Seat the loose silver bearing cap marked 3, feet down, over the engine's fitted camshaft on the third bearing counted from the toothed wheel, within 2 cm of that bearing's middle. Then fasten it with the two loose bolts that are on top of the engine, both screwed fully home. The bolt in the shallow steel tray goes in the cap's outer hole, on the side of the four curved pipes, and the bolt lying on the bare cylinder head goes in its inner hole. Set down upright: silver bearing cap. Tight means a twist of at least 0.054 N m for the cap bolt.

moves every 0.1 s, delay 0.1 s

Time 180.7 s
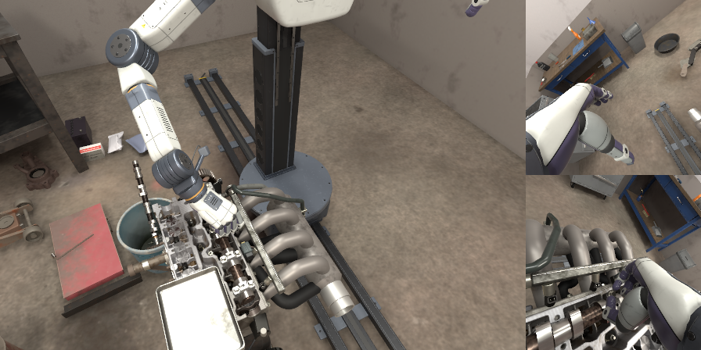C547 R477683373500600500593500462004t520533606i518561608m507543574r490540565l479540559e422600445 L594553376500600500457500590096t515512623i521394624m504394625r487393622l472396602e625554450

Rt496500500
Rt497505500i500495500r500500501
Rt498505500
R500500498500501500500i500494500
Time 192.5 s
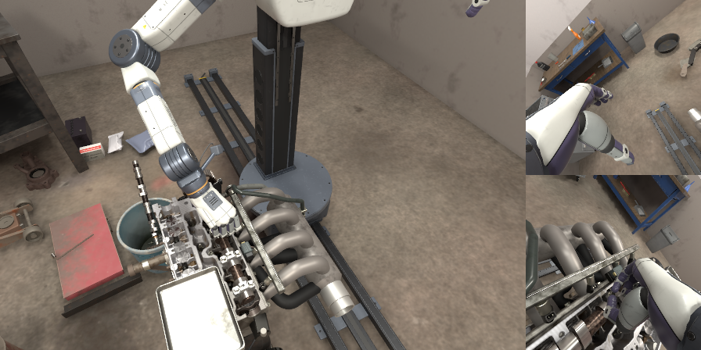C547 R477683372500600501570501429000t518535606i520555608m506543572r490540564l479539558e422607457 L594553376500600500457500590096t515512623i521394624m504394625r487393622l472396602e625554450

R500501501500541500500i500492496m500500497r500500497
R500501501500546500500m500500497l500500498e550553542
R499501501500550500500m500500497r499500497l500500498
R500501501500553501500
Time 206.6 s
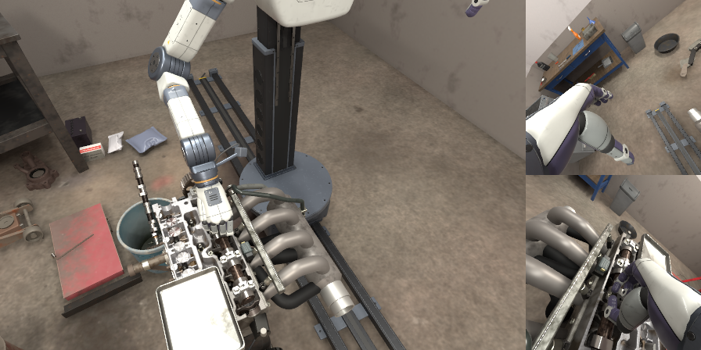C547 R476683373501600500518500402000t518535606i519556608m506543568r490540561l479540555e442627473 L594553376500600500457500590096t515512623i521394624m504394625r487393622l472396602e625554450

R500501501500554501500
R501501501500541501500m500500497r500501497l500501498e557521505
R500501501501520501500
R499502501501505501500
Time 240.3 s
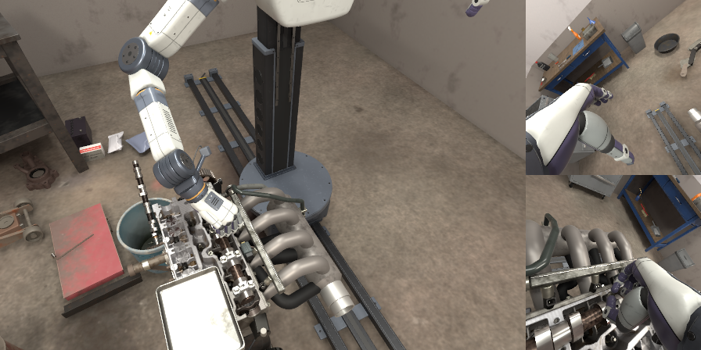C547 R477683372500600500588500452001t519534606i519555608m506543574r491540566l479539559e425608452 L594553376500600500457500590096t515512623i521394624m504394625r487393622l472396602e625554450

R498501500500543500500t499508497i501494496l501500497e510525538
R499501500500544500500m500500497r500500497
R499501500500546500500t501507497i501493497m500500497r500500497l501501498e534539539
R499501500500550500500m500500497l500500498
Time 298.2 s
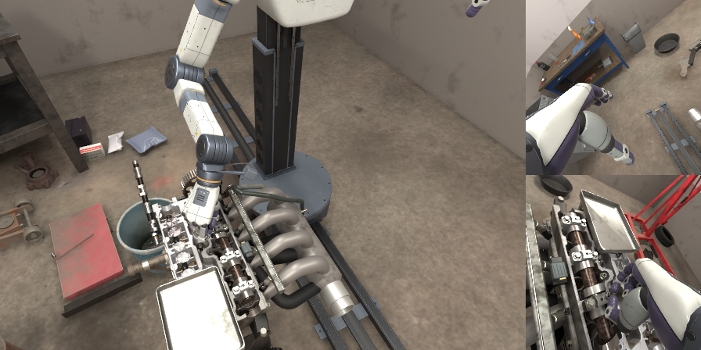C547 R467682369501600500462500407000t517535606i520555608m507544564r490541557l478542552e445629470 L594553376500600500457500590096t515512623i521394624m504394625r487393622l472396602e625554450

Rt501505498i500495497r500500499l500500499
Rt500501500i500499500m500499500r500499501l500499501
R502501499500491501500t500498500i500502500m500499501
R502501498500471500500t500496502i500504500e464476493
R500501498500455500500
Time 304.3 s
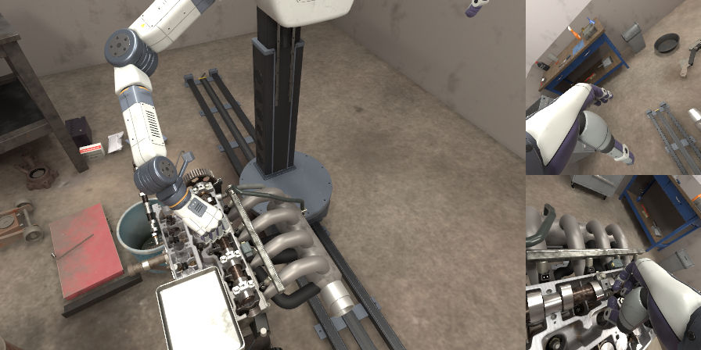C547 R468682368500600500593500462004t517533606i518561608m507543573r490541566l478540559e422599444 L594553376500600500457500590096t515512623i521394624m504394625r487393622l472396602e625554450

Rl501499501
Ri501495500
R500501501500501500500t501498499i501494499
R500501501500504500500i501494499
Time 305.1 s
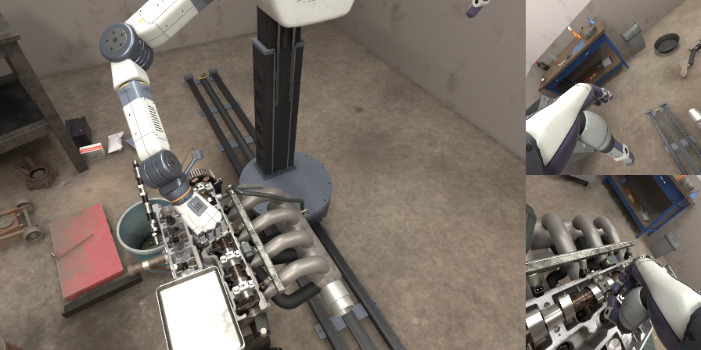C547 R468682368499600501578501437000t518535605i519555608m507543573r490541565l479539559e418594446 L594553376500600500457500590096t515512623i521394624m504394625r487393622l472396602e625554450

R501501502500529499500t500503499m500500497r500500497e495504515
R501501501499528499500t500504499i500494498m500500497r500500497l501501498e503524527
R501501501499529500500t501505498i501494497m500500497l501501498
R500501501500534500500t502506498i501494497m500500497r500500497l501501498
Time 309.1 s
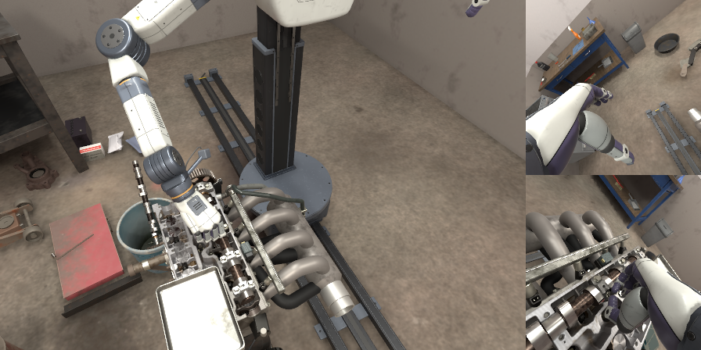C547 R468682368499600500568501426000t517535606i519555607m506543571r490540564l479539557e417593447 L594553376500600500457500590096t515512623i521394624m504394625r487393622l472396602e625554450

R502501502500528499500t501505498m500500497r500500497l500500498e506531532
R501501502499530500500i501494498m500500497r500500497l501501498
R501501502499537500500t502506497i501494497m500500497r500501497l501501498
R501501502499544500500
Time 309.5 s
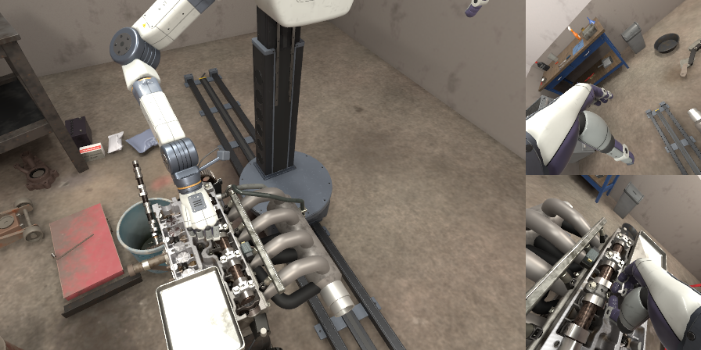C547 R468682368500600501530501405000t516535606i519555608m506544568r490540560l479540555e423608460 L594553376500600500457500590096t515512623i521394624m504394625r487393622l472396602e625554450

R501501502499550500500t502508496i501493496m500500497r500501498l500500498
R501501502500552501500
R502501502500538501500m500501497r500501498l500501498
R502501501499517501500
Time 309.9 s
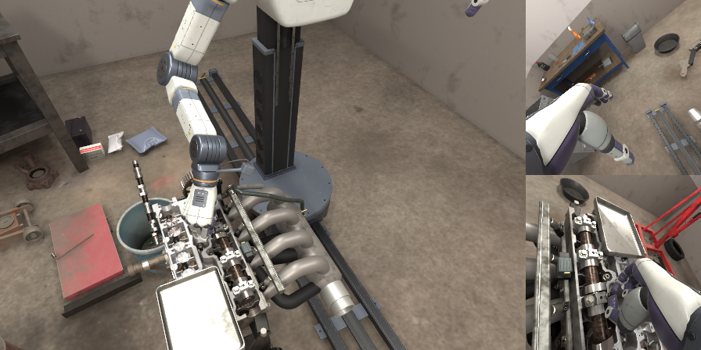C547 R467682369500600501466501406000t516535606i519555608m506544565r490541558l478541553e444628470 L594553376500600500457500590096t515512623i521394624m504394625r487393622l472396602e625554450

R502501500
Rm500501499r500501498l500501499
Rt502507497i501493497r500501499
Rt501503499i501497499
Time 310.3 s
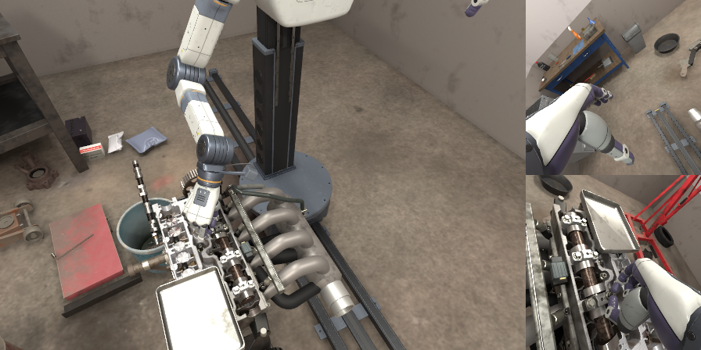C547 R467682369500600500462500407000t516535606i519555608m506545563r490542556l478542551e446629470 L594553376500600500457500590096t515512623i521394624m504394625r487393622l472396602e625554450

R502501499500498500500t500499500i500501500m500499501r500499501l500499501
R502501499500482499500t500497501i500503500
R501501498499461500500t500496500i499503500
R499500498499451500500
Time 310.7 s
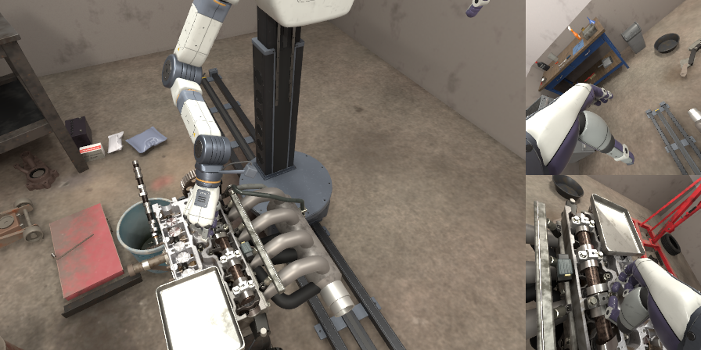C547 R468683369500600501488501401002t516533606i519557608m506544564r490541557l478541552e437624468 L594553376500600500457500590096t515512623i521394624m504394625r487393622l472396602e625554450

R500500499499452499500
R501499499500457499500
R501498499500463499500t501502500i500502499m500499504r500500503l500500502
R500498498499468499500m500500506r500500504
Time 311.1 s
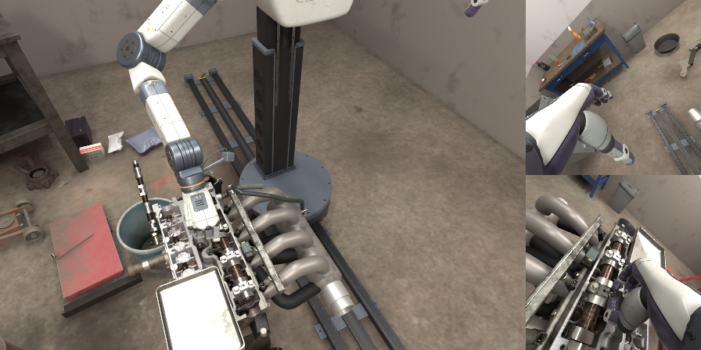C547 R468683369499600501548501412004t517532606i518559608m506544565r490541558l478541553e419602455 L594553376500600500457500590096t515512623i521394624m504394625r487393622l472396602e625554450

R498499499499471499500i500502500m500500506r500499503l501498503
R498499499500471499500m500500503r500500502l501499503
R500499499500469499500m500500502r500500502l500500503
R502499499500468499500m500500502r500500502l500500503
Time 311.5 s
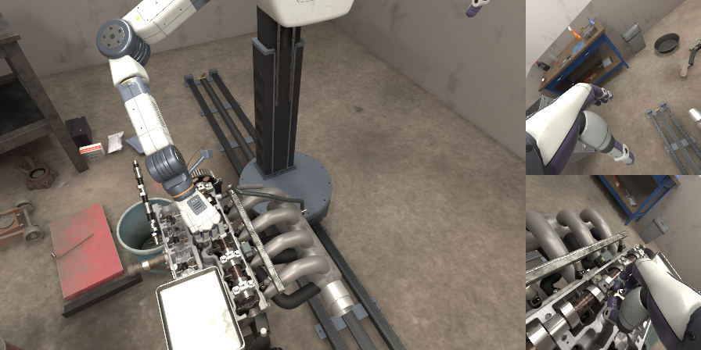C547 R468683368499600501580501440004t517534606i518561608m506543570r490541562l478540556e419596446 L594553376500600500457500590096t515512623i521394624m504394625r487393622l472396602e625554450

R502499499500472499500m500500502r500500502
R501499500500484500500m500500502r500500502
R501500501m500500502r500500502
R501500501500499500500l501499501
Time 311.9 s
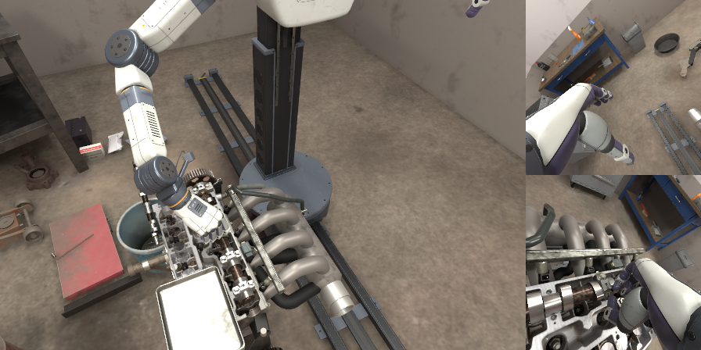C547 R468682368500600500593500462004t517534606i518561608m506543573r490541564l478540558e422599444 L594553376500600500457500590096t515512623i521394624m504394625r487393622l472396602e625554450

Rr500499501
hold
Rt500504501i500495500m500500501r500500501
hold
R500500501500501500500i501494499
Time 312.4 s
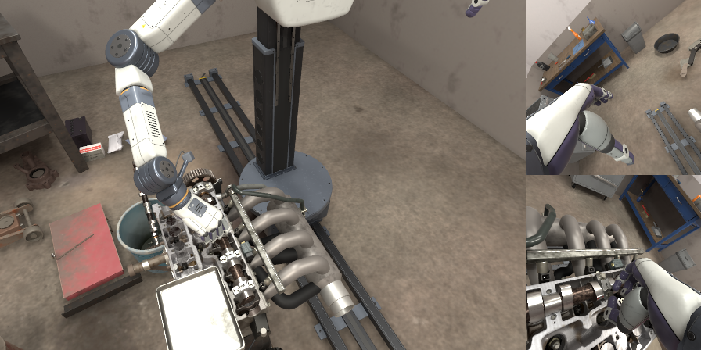C547 R468682368500600500593500462001t517535607i518559609m506543574r490540566l479539559e422599444 L594553376500600500457500590096t515512623i521394624m504394625r487393622l472396602e625554450

R500501501t500498499i501494499
R500501501500506500500i501494499
R500502501500517501500t501500499i501498499
R498502502500526501500t501505498i501497497m500500498r500500498l500501498
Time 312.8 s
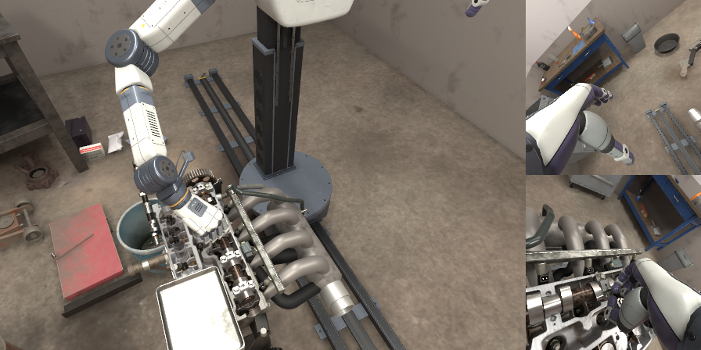C547 R469682368500600500590500456000t517533606i519554608m506543574r490540566l479539559e421598445 L594553376500600500457500590096t515512623i521394624m504394625r487393622l472396602e625554450

R498501502500530501500i501497497m500500497r500500497l500500497
R499501502500530500500t501505498i501495497m500500497e491492509
R501501501499529499500t501505498i501494497m500500497r500500497l500500498e497511520
R501501501499529499500i500493497m500500497r499500497l501501498e505529531
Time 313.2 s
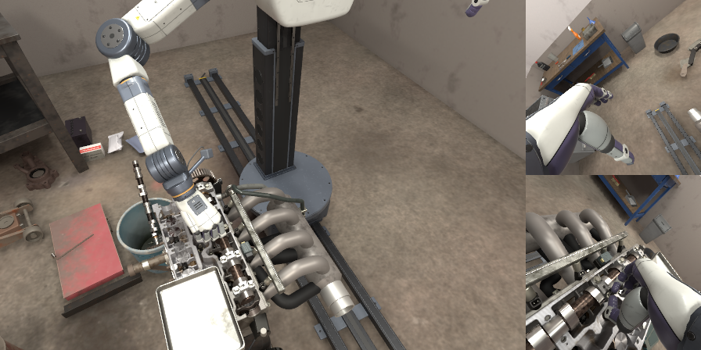C547 R468682368500600501565501424000t517535606i520555608m507543571r491540563l479539557e417596450 L594553376500600500457500590096t515512623i521394624m504394625r487393622l472396602e625554450

R501501502500530500500t502507498m500500497l501501498
R500501502500536500500t502507497i501493496m500500497r500500497l500501498e527550540
R500501501499543500500
R500501502499550501500t503508496m500500497r500501497l500500498
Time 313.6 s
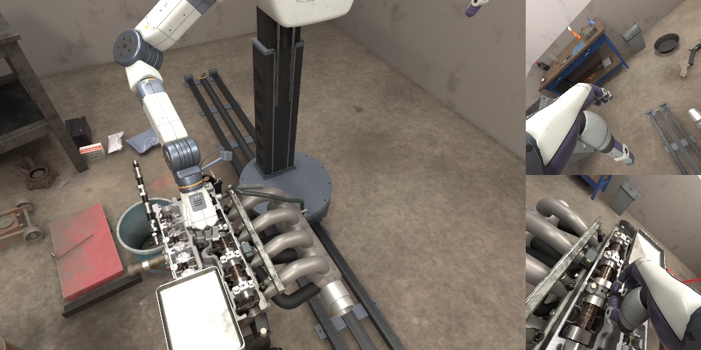C547 R468682369501600501524500403000t516535606i519555608m507543567r490540560l479540554e427615465 L594553376500600500457500590096t515512623i521394624m504394625r487393622l472396602e625554450

R500501502500553501500
R501501501500540500500m500500497r500501498l500501498
hold
R501501500499505501500
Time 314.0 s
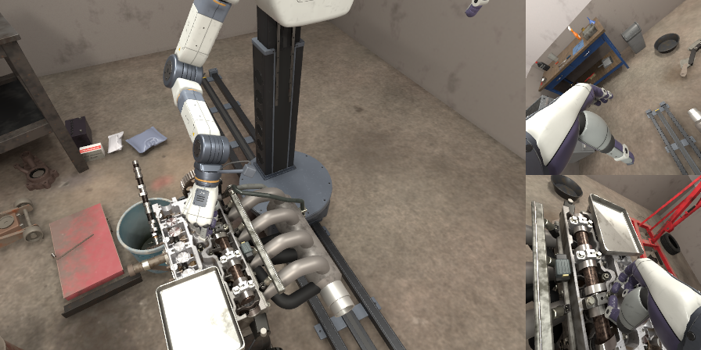C547 R467682369501600500464501407000t517535606i519555608m507543564r490541557l478541552e447630470 L594553376500600500457500590096t515512623i521394624m504394625r487393622l472396602e625554450

Ri502492496m500501499r499501499l500501499
R501501500500500500500
hold
hold
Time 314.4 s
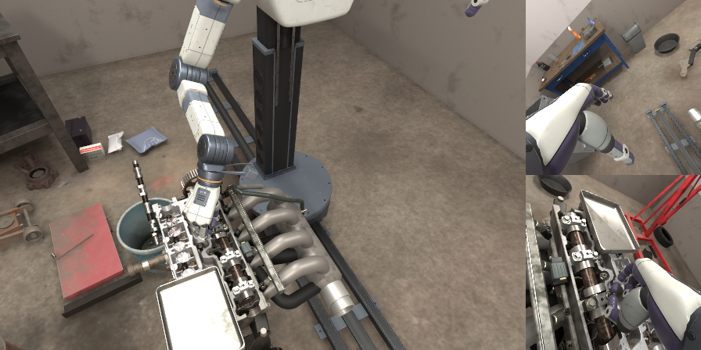C547 R467682369500600500462500407000t518535606i520555608m507544563r490542556l478542551e447630470 L594553376500600500457500590096t515512623i521394624m504394625r487393622l472396602e625554450

Rt501507497i500493496r500501500
R502501499500496500500t501503499i500497499
R502501499500478500500t500499500i500501500r500499500e470482495
R502501498500458500500t500497501i500503500r500499500
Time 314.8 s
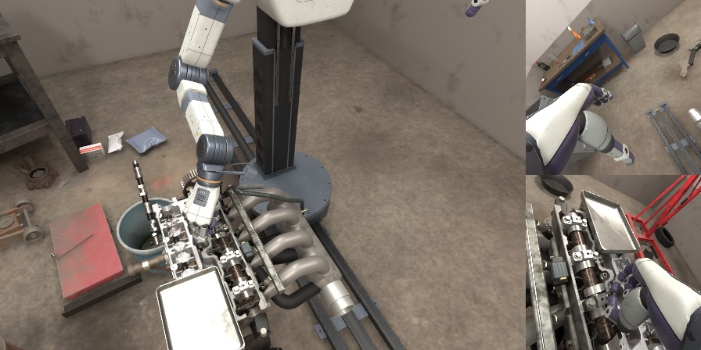C547 R468682369500600500467500405000t517535606i520555608m507544563r490543556l478542551e442627470 L594553376500600500457500590096t515512623i521394624m504394625r487393622l472396602e625554450

R500501499500451500500t500496500i500504500
R500500499499452499500t500497500
R500500499499458499500
R499499498500465499500
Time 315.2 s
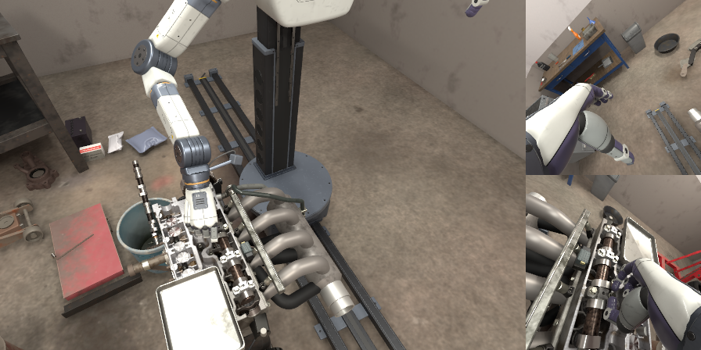C547 R468683369499600500533501406005t517532606i520559608m507544563r490542556l478542551e421606458 L594553376500600500457500590096t515512623i521394624m504394625r487393622l472396602e625554450

R499499498500469499500t500501500i499502500m500499504r500500503l500499503
R498499498500471500500m500500506r500499504
R499499499500470500500m500500507r500497505l501498506
R500498499500468499500t500501500m500500506r500499506l501499503
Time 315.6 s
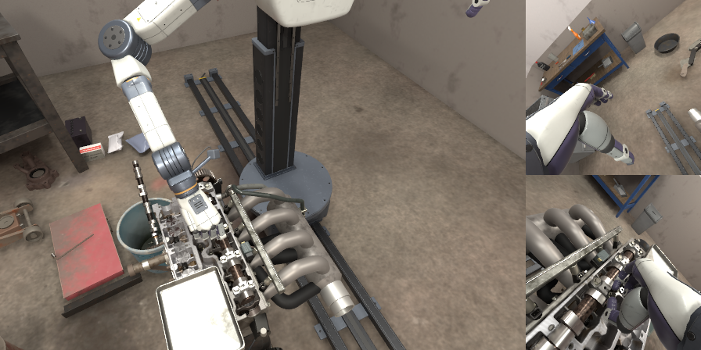C547 R468683369499600501571501429005t517533606i519561608m507544568r490541559l478541554e418595447 L594553376500600500457500590096t515512623i521394624m504394625r487393622l472396602e625554450

R501499499500467499500i499500499m500500505l500500503
R502499499499475499500r500501503l500500502
Rr500500502
R500500501500497500500i500499500
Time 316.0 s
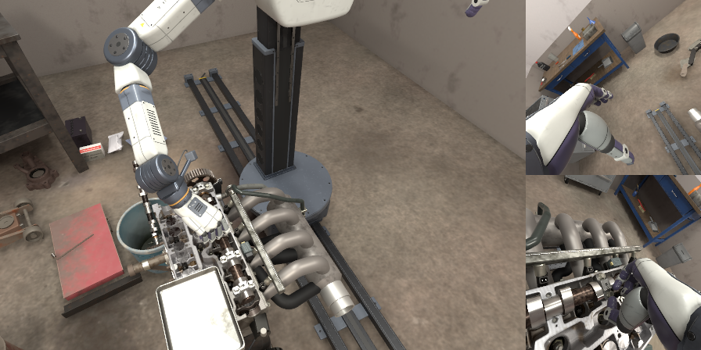C547 R468682368500600500592500462004t517533606i518561608m507544573r490540565l478540558e422599444 L594553376500600500457500590096t515512623i521394624m504394625r487393622l472396602e625554450

hold
Rm500500501l501499502
Rt500504500i501495500
hold
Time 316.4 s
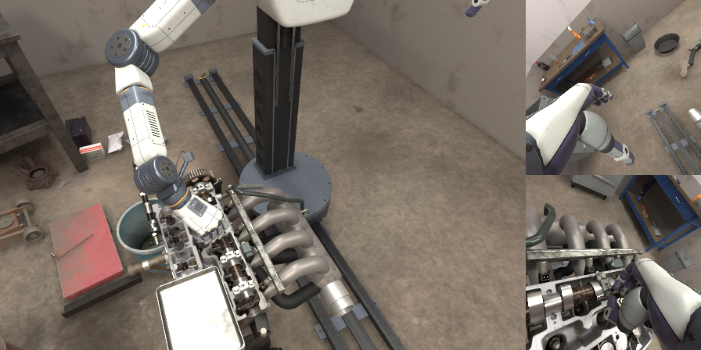C547 R468682368500600500593500462004t517534606i518561608m507544574r490540566l479539559e422599444 L594553376500600500457500590096t515512623i521394624m504394625r487393622l472396602e625554450

R500500501500501500500i501494499
Rt500498500i501494499
R500501501500509500500i500494500
R500501501500521500500t500499499i500498499
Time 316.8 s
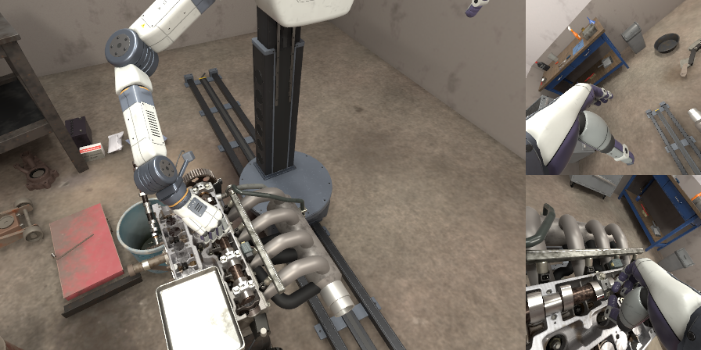C547 R468682368500600500592500461000t517535607i519556608m507544574r490540566l479539560e422599445 L594553376500600500457500590096t515512623i521394624m504394625r487393622l472396602e625554450

R498501502500530501500t501504498i501498497m500500498r500500499l500500498
R498501502500532501500m500500497r500500497l500500497e489492512
R500501501500532500500t501504499i501496498e496509521
R501501501499531499500i501494498m500500497r500500497l501500497e504525529
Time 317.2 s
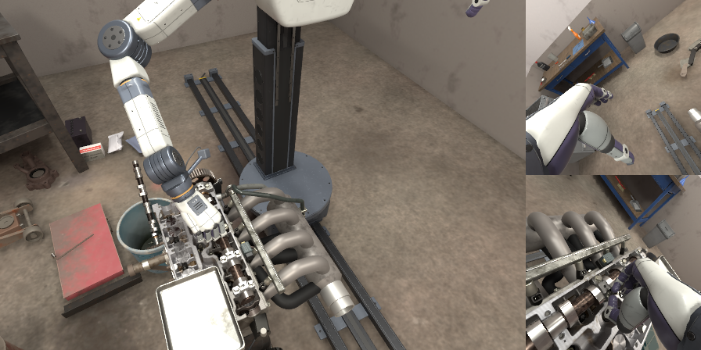C547 R468682368499600501569501427000t517536606i519556607m507544572r490540564l479539558e418597450 L594553376500600500457500590096t515512623i521394624m504394625r487393622l472396602e625554450

R500500501499532499500t501504499m500500497r500500497
R500501501500537500500t501506498m500500497l501501498
R500501501500543501500i501493496m500500497r500501498l500501498
R500501501499549501500t502507497m500500497r500501498
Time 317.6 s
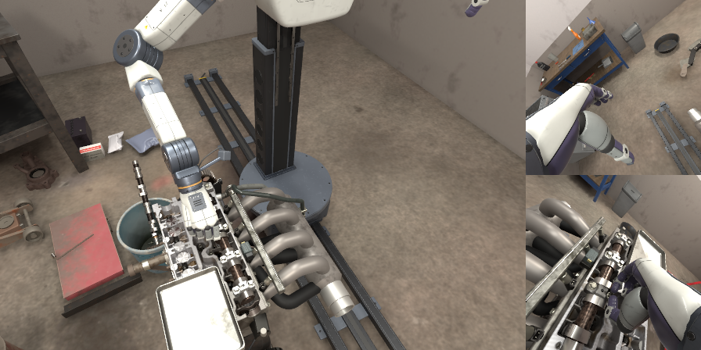C547 R468682369500600501526501404000t517535606i519555608m507544568r490540561l479540555e426614464 L594553376500600500457500590096t515512623i521394624m504394625r487393622l472396602e625554450

R500501501499553501500t502508496i501492495m500500497r500501498l500501498
R501501501499543500500
R501501501500523500500m500501497r500501498l500501498
hold
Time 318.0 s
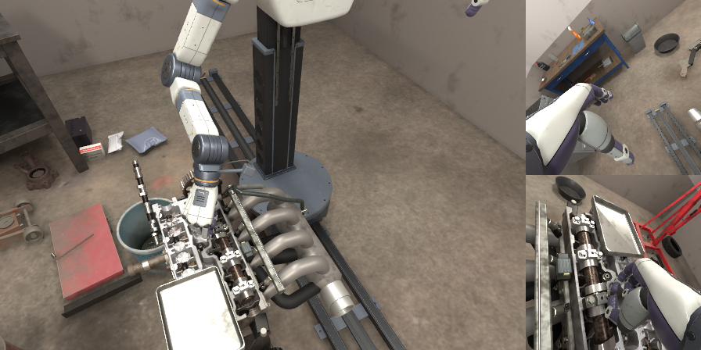C547 R467682369501600500464500407000t517535606i519555608m507544565r490541559l479541553e447630470 L594553376500600500457500590096t515512623i521394624m504394625r487393622l472396602e625554450

R501501500500501501500
Rr500501498l500501499
hold
Rt501504498i500496498r500500499
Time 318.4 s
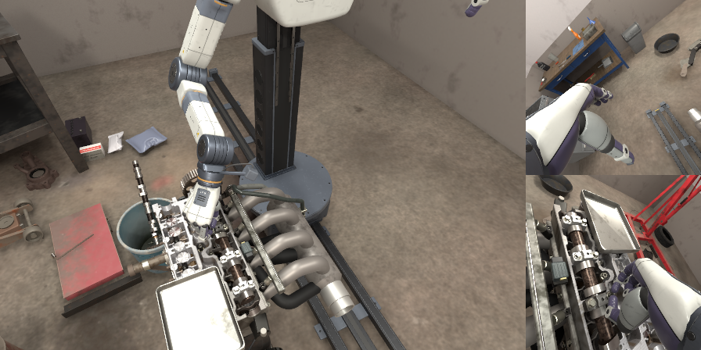C547 R467682369500600500462500407000t517535606i519555608m507545563r490542557l478542551e447630470 L594553376500600500457500590096t515512623i521394624m504394625r487393622l472396602e625554450

Rt501500500i500499500r500499501l500499501
R502502500500487500500t500498500i500502500
R502502499500467500500t500496502i500504500r500500501
R500501499500454500500t500496501
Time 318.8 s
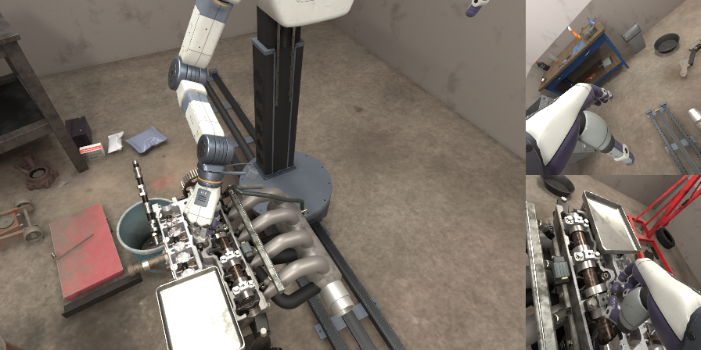C547 R468683369500600501475501403001t517535605i519557608m507545563r490541557l478541552e440626469 L594553376500600500457500590096t515512623i521394624m504394625r487393622l472396602e625554450

R499501499500452499500t500497501
R500501499500454499500t500497500
R499500499499460499500
R499500499499467499500
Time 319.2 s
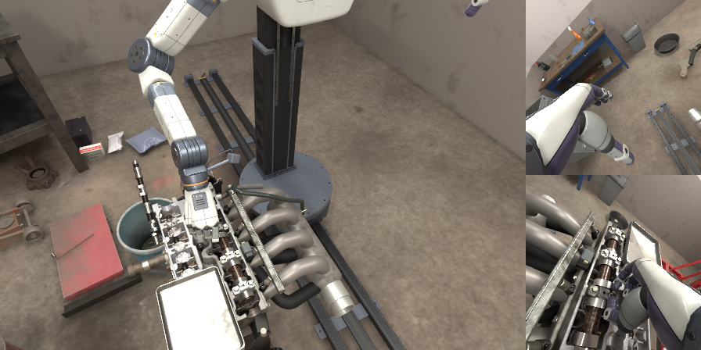C547 R469683369499600501540501408005t517532605i519559608m507545563r491541557l478541552e420604457 L594553376500600500457500590096t515512623i521394624m504394625r487393622l472396602e625554450

R498499499500470499500t500501501i500501500m500499504r500500502l501499502
R498499498500470500500t500502500m500499506r500498503l501498503
R499499498500468500500t500502500r500498503
R501499499500467499500m500500503r500500502l500500502
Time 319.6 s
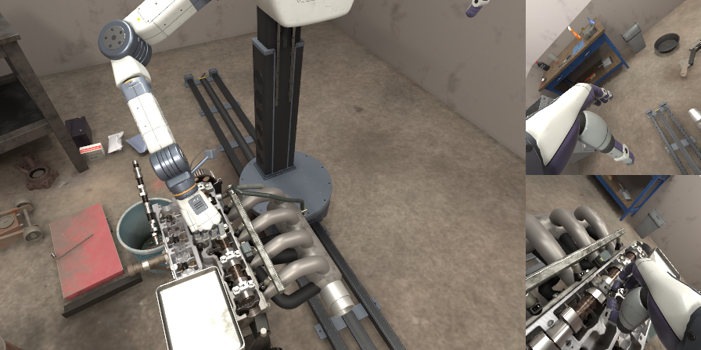C547 R468683369499600500575501434005t517533606i519560608m507544568r491540560l479540554e419596447 L594553376500600500457500590096t515512623i521394624m504394625r487393622l472396602e625554450

R502499500500471499500r500500502l500500501
R501500501500482499500l500500501
R501500501i500500499r500500501
hold
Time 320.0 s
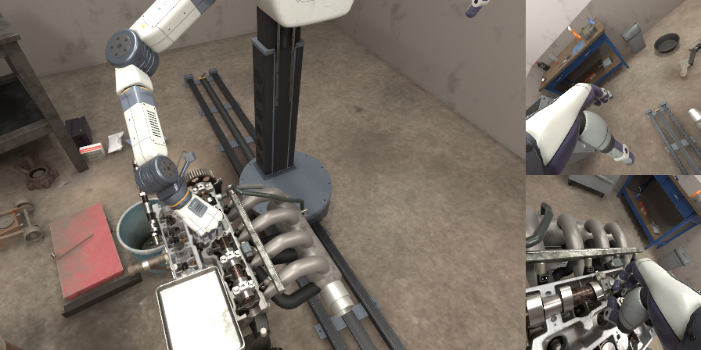C547 R468683368500600500593500462004t517533606i518561608m507544569r491540562l479539556e423600444 L594553376500600500457500590096t515512623i521394624m504394625r487393622l472396602e625554450

hold
Rt501505500m499500505r499500504l500500504
hold
R501500502500501500500t500504500
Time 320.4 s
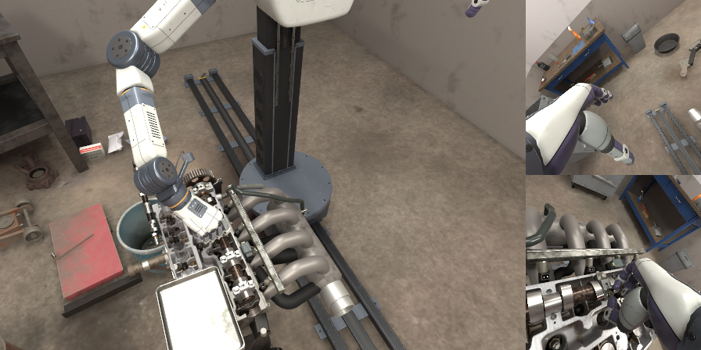C547 R468683368500600500593500462003t517535606i518561608m506544572r490540564l478539558e423600444 L594553376500600500457500590096t515512623i521394624m504394625r487393622l472396602e625554450

R501500502500503500500t500499499i500498499m500500501l501500500
R501500502500514501500t501501498i501495498m500500498r500501498l501500498
R500501501500526501500m500500497r500500497l501500497
R499501501499532501500t501503499m500500497e487489511
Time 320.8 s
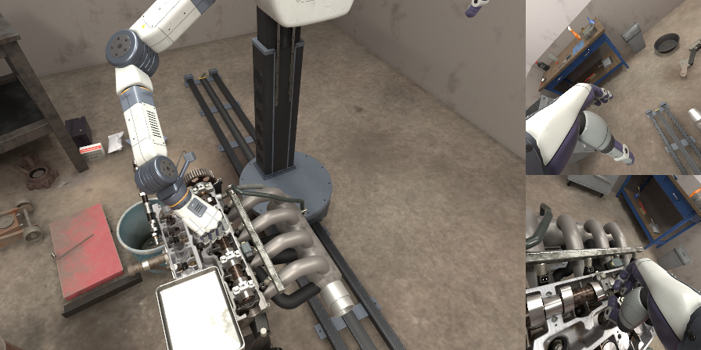C547 R468683368500600501587501451002t517535606i519559607m506544573r490540565l479539559e420598446 L594553376500600500457500590096t515512623i521394624m504394625r487393622l472396602e625554450

R501500501499533500500m500500497r500500497l500500498e492499516
R502500501499532499500i500499500m500500497l500501498e499516527
R502500500499532499500r500501498e508530532
R501500500499535500500t501503499i500499500
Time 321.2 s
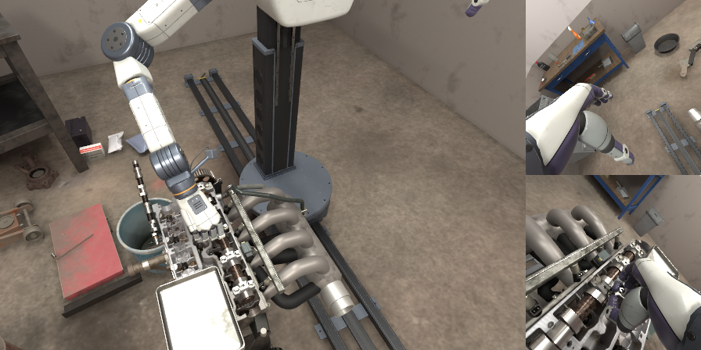C547 R468683369500600501556501417000t517536605i519557606m506544569r490540562l479540556e419603455 L594553376500600500457500590096t515512623i521394624m504394625r487393622l472396602e625554450

R501500500499541501500
R500500500499546501500
R500500500499551501500t501502500
R500500499499550501500i500498499
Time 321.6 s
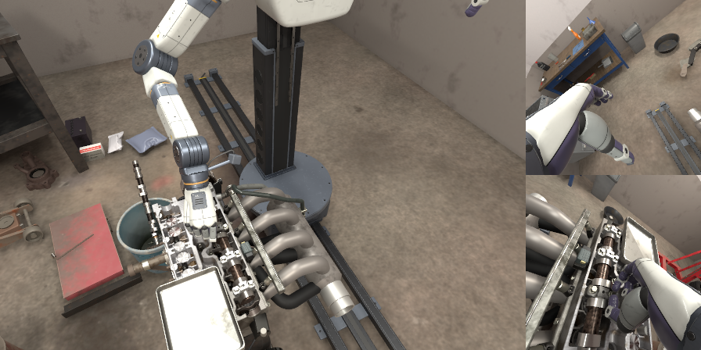C547 R468683369501600501501501400000t517536605i519558607m506544568r490541561l479540555e437624469 L594553376500600500457500590096t515512623i521394624m504394625r487393622l472396602e625554450

R500499499499534501500t501502500i500497499
R500499499499515501500
hold
hold
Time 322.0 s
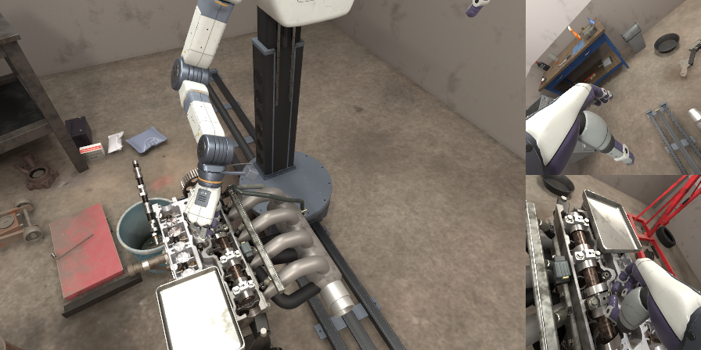C547 R468683369500600501462501407000t517536605i518557607m506544568r490541561l479540555e449631471 L594553376500600500457500590096t515512623i521394624m504394625r487393622l472396602e625554450

Ri500498499
R500501499500495500500t500501500i500499500
R500501498500477500500t500499500i500501500
R500501498500459500500t500498500i500502500
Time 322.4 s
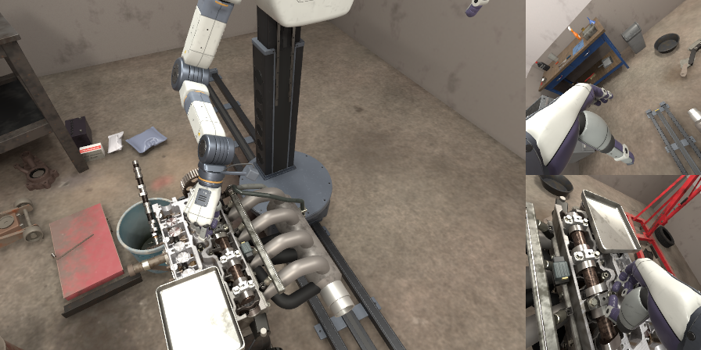C547 R468683369500600500468500405000t517536605i518557607m506544568r490541561l479540555e444628470 L594553376500600500457500590096t515512623i521394624m504394625r487393622l472396602e625554450

R499501498500452500500
R500500499500452499500
R500500499500457499500
R500500499500463499500
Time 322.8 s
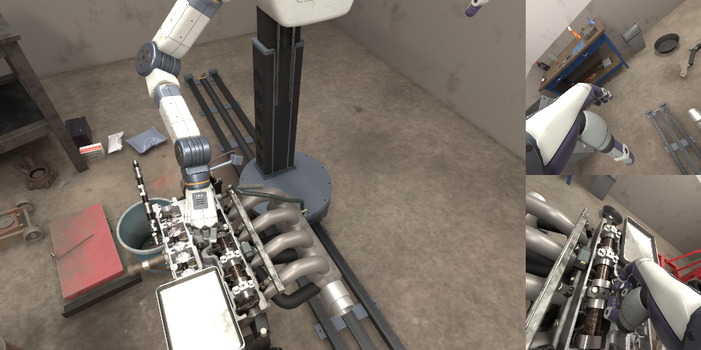C547 R468683369500600501533501406002t517534605i519559607m506544568r490541561l479540555e423608460 L594553376500600500457500590096t515512623i521394624m504394625r487393622l472396602e625554450

R499499498499467499500
R498499498499469499500
R499499498500469500500
R501499499500467500500t500501500
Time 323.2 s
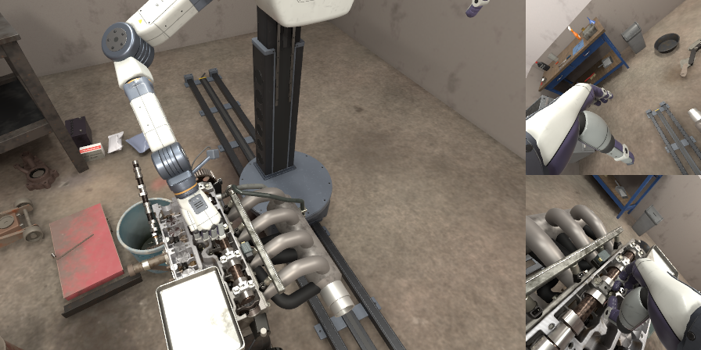C547 R468683369499600500572501431003t517534606i519559607m506544568r490541561l479540555e419597448 L594553376500600500457500590096t515512623i521394624m504394625r487393622l472396602e625554450

R502500500500467499500i500501500m500500502r500500501l500500501
R501500500500478499500
Rr500500501
R501500502500498500500
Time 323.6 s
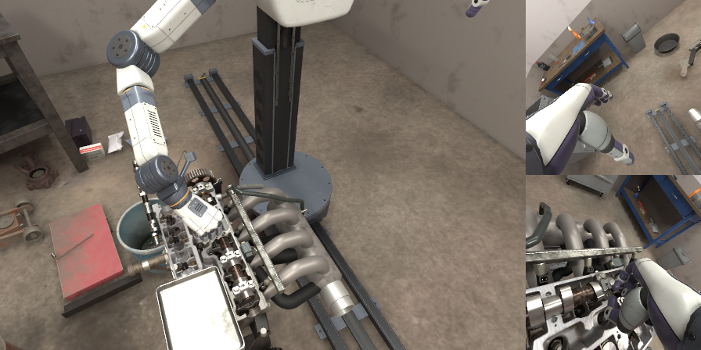C547 R468683368500600500592500462002t517534606i518560607m506543570r490541562l478540556e423601445 L594553376500600500457500590096t515512623i521394624m504394625r487393622l472396602e625554450

Rt500499500
hold
Rt500504501i500496501m500500504r500499504l501499503
Rt500504501
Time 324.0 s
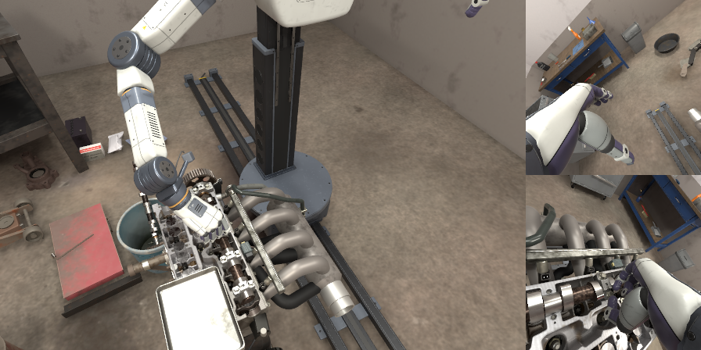C547 R468683368500600500593500462002t517535606i518560608m506543571r490540563l478540557e423601445 L594553376500600500457500590096t515512623i521394624m504394625r487393622l472396602e625554450

Rt500501500i500495500r500500503
Rt501498499i501494499
R500502501500502501500i501493498
R499502502500513501500
